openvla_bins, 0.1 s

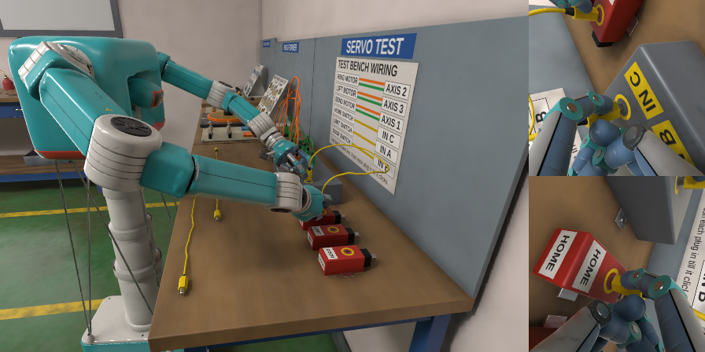R 138 83 771, 48 23 84, 81 -48 -33, 0, tips 0 26 79, 14 0 125, 0 16 125, 15 0 92. L 119 -2 898, 61 74 -29, -78 63 -3, 0, tips 0 -26 78, 14 0 123, 0 -17 122, 14 0 92. Base. Camera 1256, 0 -92 -39

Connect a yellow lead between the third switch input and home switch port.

128 128 128 128 128 128 0 128 128 128 128 128 128 128 128 128 128 128 128 128 129 128 128 128 128 0 128 128 128 128 128 128 128 128 128 128 128 128 128 128 128
